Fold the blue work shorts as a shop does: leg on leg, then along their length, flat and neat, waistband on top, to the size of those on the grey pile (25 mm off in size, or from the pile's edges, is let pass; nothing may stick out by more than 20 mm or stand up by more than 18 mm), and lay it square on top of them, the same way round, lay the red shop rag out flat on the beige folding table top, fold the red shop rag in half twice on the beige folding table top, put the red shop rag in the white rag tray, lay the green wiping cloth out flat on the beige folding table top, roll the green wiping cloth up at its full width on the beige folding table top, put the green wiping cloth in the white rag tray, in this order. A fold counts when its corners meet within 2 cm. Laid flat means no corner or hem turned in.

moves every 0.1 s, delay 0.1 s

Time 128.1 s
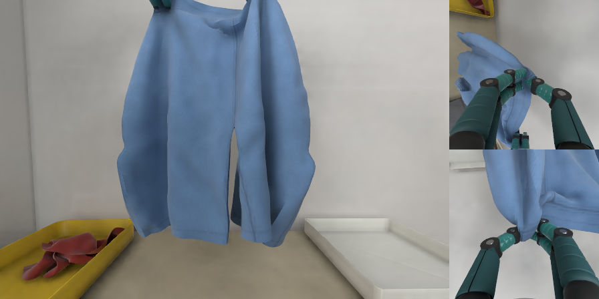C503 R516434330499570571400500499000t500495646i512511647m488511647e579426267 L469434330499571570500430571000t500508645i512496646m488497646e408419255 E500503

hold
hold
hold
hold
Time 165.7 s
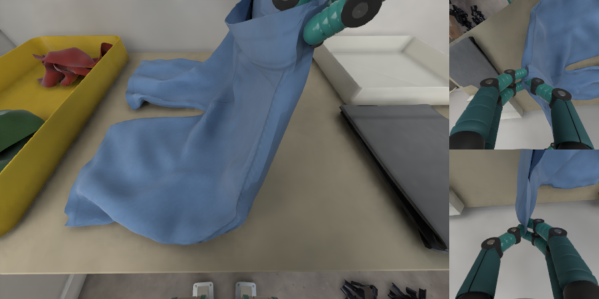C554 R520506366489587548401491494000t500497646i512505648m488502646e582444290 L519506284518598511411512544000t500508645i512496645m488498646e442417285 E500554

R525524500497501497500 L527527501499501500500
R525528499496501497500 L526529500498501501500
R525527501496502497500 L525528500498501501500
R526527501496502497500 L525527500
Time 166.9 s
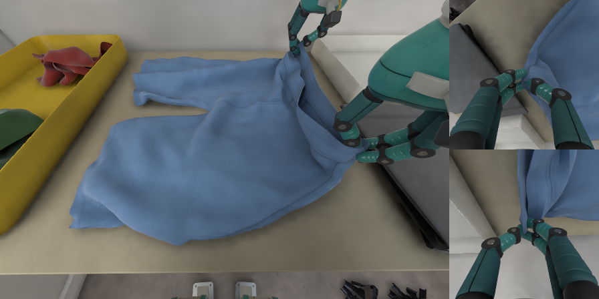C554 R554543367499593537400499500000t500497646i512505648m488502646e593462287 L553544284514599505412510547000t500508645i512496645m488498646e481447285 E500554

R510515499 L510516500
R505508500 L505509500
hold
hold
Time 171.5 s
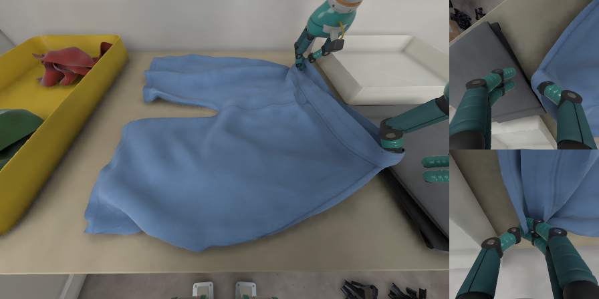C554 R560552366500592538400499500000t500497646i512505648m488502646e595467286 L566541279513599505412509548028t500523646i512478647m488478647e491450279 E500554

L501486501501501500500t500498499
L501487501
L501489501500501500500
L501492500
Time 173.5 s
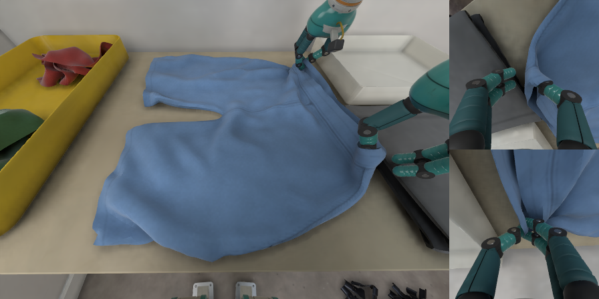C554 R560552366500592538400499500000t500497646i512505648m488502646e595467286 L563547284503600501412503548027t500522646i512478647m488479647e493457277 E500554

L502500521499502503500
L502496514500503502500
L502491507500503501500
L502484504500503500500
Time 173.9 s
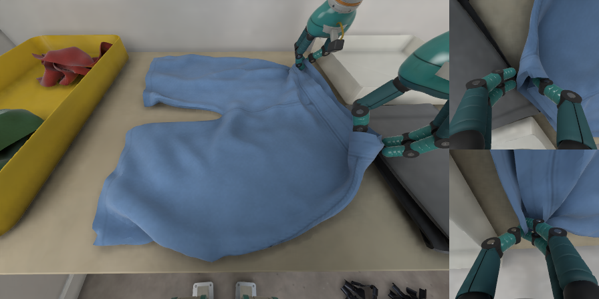C554 R560552366500593538400499500000t500497646i512505648m488502646e595467286 L564546292499600499414500552027t500522646i512478647m488479647e497461274 E500554

L501479503500503500500
L501476503501503500500
L501475502500503500500
L501479501500503500500
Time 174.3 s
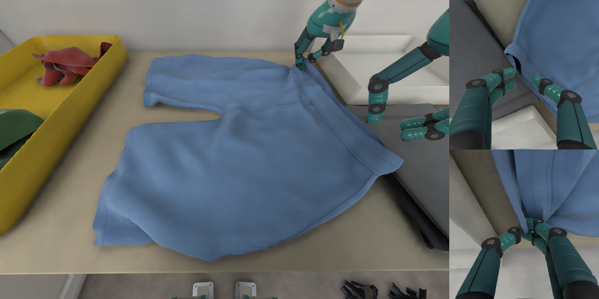C554 R560552366500592538400499500000t500497646i512505648m488502646e595467286 L565536293499600500417499555027t500522646i512478647m488479647e496456275 E500554

L501484500
L501491499
hold
hold
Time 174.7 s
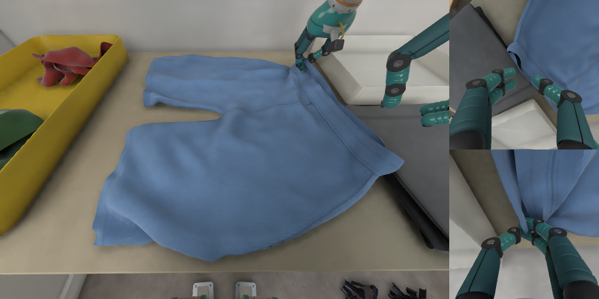C554 R560552366500592538400499500000t500497646i512505648m488502646e595467286 L565531293499600500418500557027t500522646i512478647m488479647e496452275 E500554

hold
L491499500499502500500t500494500i500505500m500505500
L481498499499504500500
L472496500499506499500t500494500i500505500m500505500
L465495499498507499500t500494500i500505500m500506500
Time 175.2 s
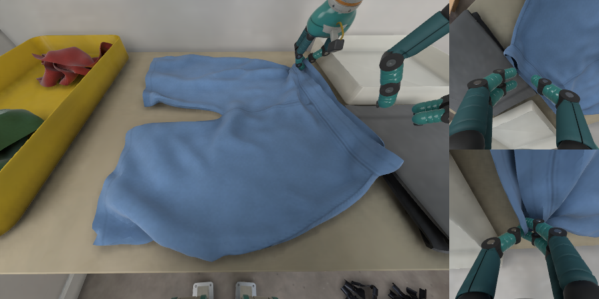C554 R560552367499592538400499500000t500497646i512505648m488502646e594467286 L561530293499600499420500559020t500519646i512481647m488482647e491450279 E500554

L460495497498508500500t500494500i500505500m500505500
L458495496498509500500t500494500i500505500m500506500
L458495495498509500500t500494500i500505500m500506500
L458497494498509500500t500494500i500505500m500506500
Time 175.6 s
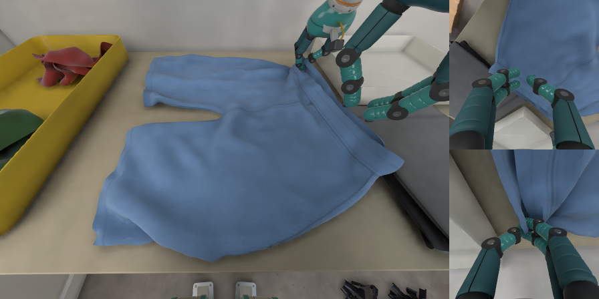C554 R560552366499592538400499500000t500497646i512505648m488502646e595467286 L544528292501600497428502569008t500512646i512487647m488487647e474443287 E500554

L458498494498510500500t500495500i500505500m500506500
L458498494497510500500i500506500m500505500
L459499493497509500500t500498499i500501499m500501499
L460500492498509500500t500492496i500506497m500506497
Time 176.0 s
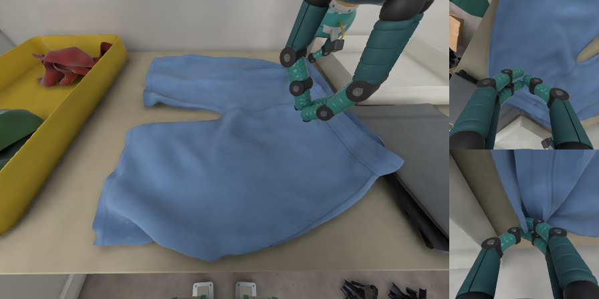C554 R560552366499592538400499500000t500497646i512505648m488502646e595467286 L526527289501600494439505579000t500506646i512492647m488494647e457438291 E500554

L461501491498509500500t500486493i500510495m500511495
L461501490497509500500t500475484i500520490m500521489e465494498
L461501489496511499500t500475483i500520489m500521488
L462503489495512498500t500477484i500518490m500520489
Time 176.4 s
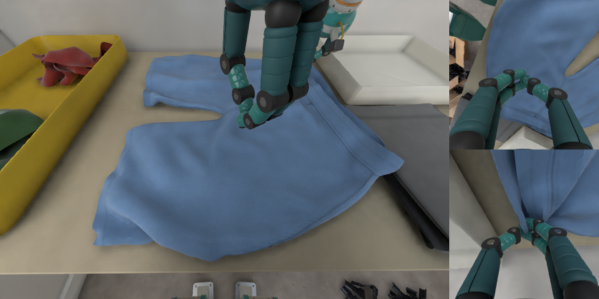C554 R560552366500592538400499500000t500497646i512505648m488502646e595467286 L508527285501600491450508586000t500501644i512496645m488497646e440436292 E500554

L463506487495512498500t500479486i500517491m500518490
L464508485495512498500t500479485m500519489
L464509482495512498500
L464511480495512498500m500518490
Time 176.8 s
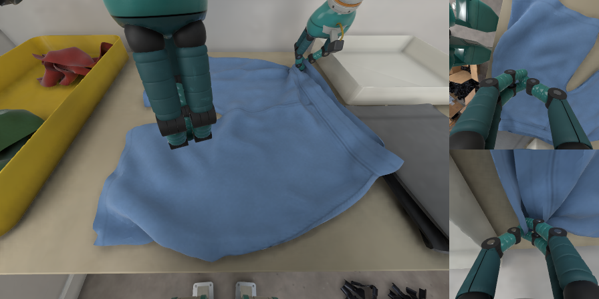C554 R560553366500593538400499500000t500497646i512505648m488502646e594467286 L491529279502599484467516593000t500500643i512497644m488498645e423438289 E500554

L464514479495512498500i500517490
L465516477495512498500
L468516477495512498500e477508490
L472515479495511499500i500517491
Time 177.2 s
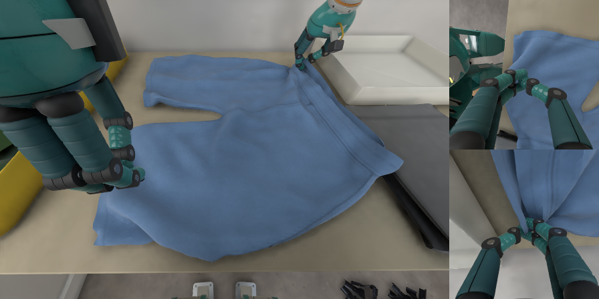C554 R560553366499592538400499500000t500497646i512505648m488502646e594467286 L475535269502597476486524596000t500499643i512498644m488499645e409442285 E500554

L478512484497508499500
L484509488498506499500
L491505493
hold
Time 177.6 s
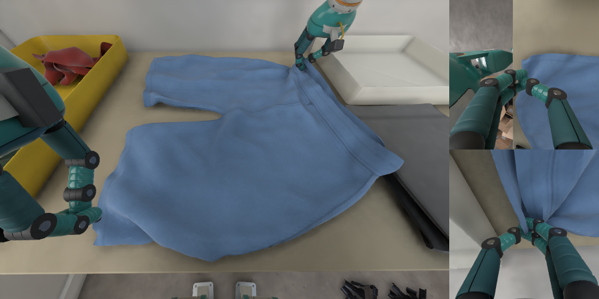C554 R560552366500592538400499500000t500497646i512505648m488502646e595467286 L465540262500596471499529596000t500499642i512498644m488499645e401445281 E500554

hold
hold
L500503500
L500506498
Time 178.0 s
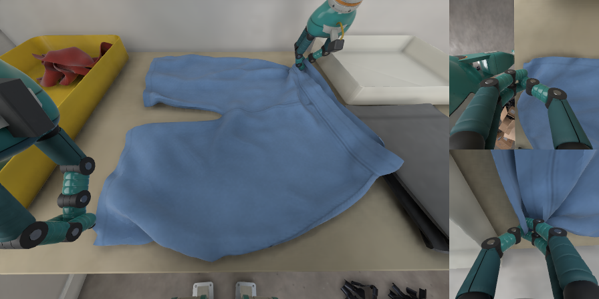C554 R560552366500592538400499500000t500497646i512505648m488502646e595467286 L464541261500596471500529596000t500499642i512498644m488499645e401445281 E500554

L501510497
L502512497
L503514496
L503514496
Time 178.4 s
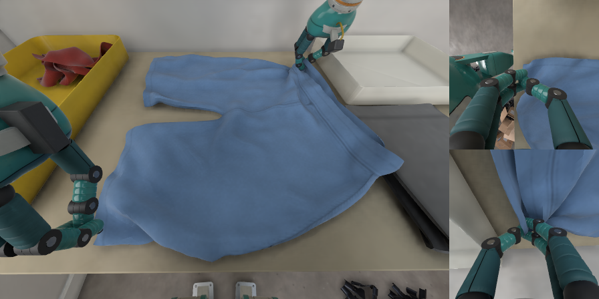C554 R560552366500593538400499500000t500497646i512505648m488502646e595467286 L465545260500596471500529596000t500499642i512498644m488499645e402448282 E500554

L504513496
L504512495499500500500
L502509496
L501506498
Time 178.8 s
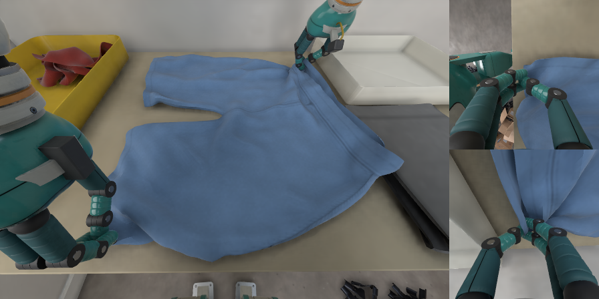C554 R560552366500593538400499500000t500497646i512505648m488502646e595467286 L467551258500595470500530595000t500499642i512498644m488499645e405454284 E500554

L501503499
hold
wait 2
L500501500
L500502500
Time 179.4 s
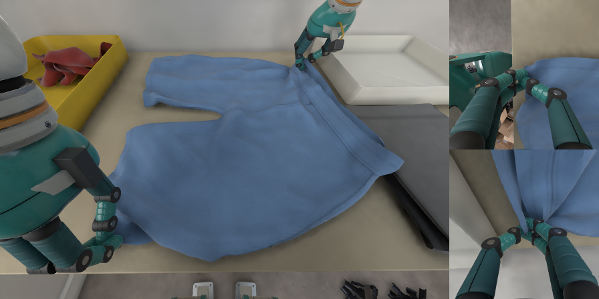C554 R560552366500592538400499500000t500497646i512505648m488502646e595467286 L467552257500595470500530595000t500499642i512498644m488499645e405455284 E500554

hold
L500501500t500478486
L500502499
hold
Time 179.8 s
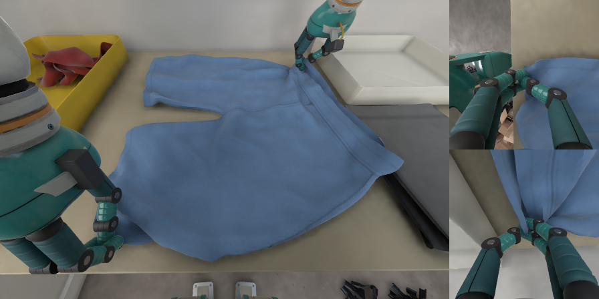C554 R560552366500592538400499500000t500497646i512505648m488502646e595467286 L467553257500595470500530595000t500499642i512498644m488499645e405456284 E500554

L499501500t500478485
L500501500
L500501500
hold
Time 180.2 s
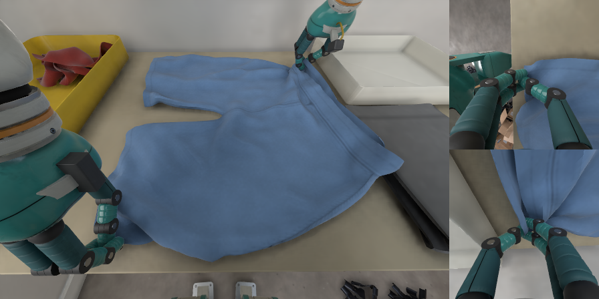C554 R560552366500592538400499500000t500497646i512505648m488502646e595467286 L467554257500595470500530595000t500499643i512497645m488499645e405456284 E500554

hold
L499501499
L497501499
L496501498
L494501497
L493502496
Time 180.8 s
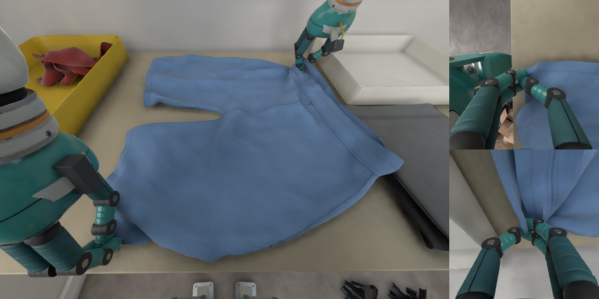C554 R560552366500592538400499500000t500497646i512505648m488502646e595467286 L466554257500595470500530595000t500499643i512497645m488499645e404456284 E500554

L492502496501500500500
L491501496
L491501496
L492501496
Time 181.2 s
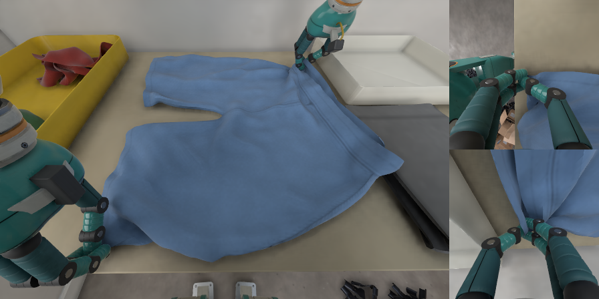C554 R560552366500592538400499500000t500497646i512505648m488502646e595467286 L462555255500596471500529596000t500499643i512497645m488499645e401456282 E500554

L492501496
L492502496
L492502496
L491501497
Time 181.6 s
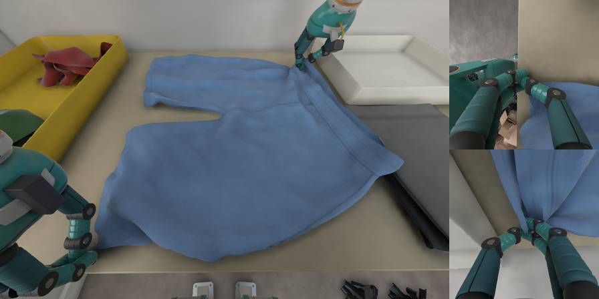C554 R560552366500592538400499500000t500497646i512505648m488502646e595467286 L458555253500596471500529596000t500499643i512497645m488499645e398456280 E500554

L491501496t500486491i500511494m500512493
L492501496
L493502497i500512494m500513493
L493502497t500482488i500515492m500516491
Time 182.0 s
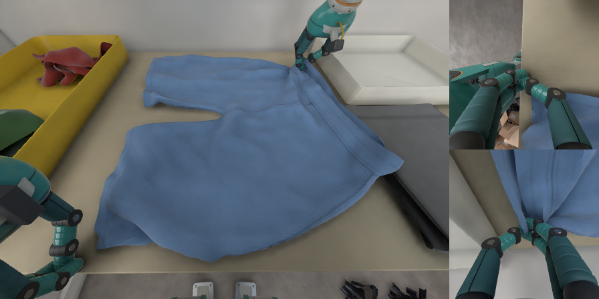C554 R560552366500592538400499500000t500497646i512505648m488502646e595467286 L455556251500596471500529596000t500499643i512497645m488498645e394456277 E500554

L494502498t500481487i500516491m500517491
L496502498
Lt500481486i500517491
Lt500480486m500517491
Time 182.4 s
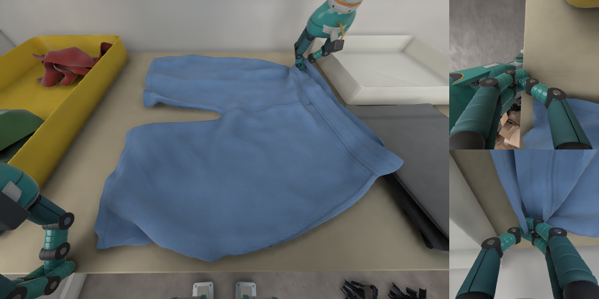C554 R560553366500593538400499500000t500497646i512505648m488502646e594467286 L453556251500596471500529596000t500499643i512497644m488499644e392456276 E500554

Li500517491
Lt500480486m500518491
L500498500
L501494501m500517491
L504490502t500483489i500514493m500515492
L506487504t500484490i500513493m500514492
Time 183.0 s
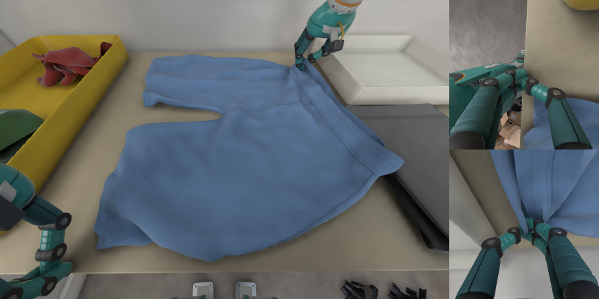C554 R560552366500593538400499500000t500497646i512505648m488502646e595467286 L453555251500596471500529596000t500499642i512498644m488499645e392455276 E500554

L508489506
L510494507t500485491i500512494m500513493
L515498508t500486491
L519500509m500512493
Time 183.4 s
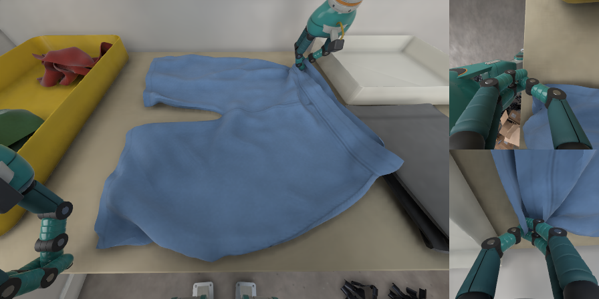C554 R560552366500592538400499500000t500497646i512505648m488502646e595467286 L456550253500596471500529596000t500499643i512497645m488499645e394453277 E500554

L520500508t500486491i500511494m500512493
L518500507t500485491i500512494e519501512
L514503505t500484490i500513494m500513493
L509507503m500514493
